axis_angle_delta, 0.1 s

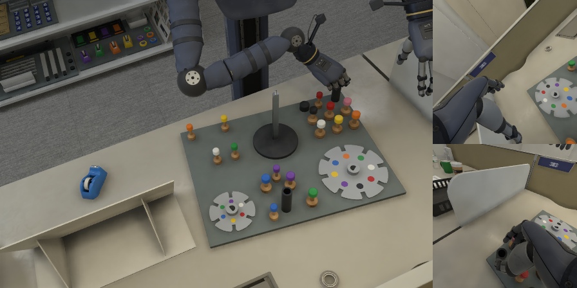R 332 184 102, -23 41 -88, 87 50 0, 25, tips 15 19 124, 15 74 125, 6 44 75, -10 40 66, -21 39 60. L 571 250 303, 0 0 -100, -100 0 0, 96, tips 15 12 123, 21 -106 124, 4 -106 125, -13 -107 122, -28 -104 102. Camera 1249 -313 1045, -63 6 -77, 21 97 -10

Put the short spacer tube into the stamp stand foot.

right position: -0.1 -0.1 -1.7; rotation: -0.82 0.51 -0.25 0.1; gripper: 2.5; thumb: 0.0 0.0 0.0; index: 0.0 0.0 0.0; middle: 0.0 0.0 0.0; ring: 0.0 0.0 0.0; little: 0.0 0.0 0.0
left position: 0.0 0.0 0.0
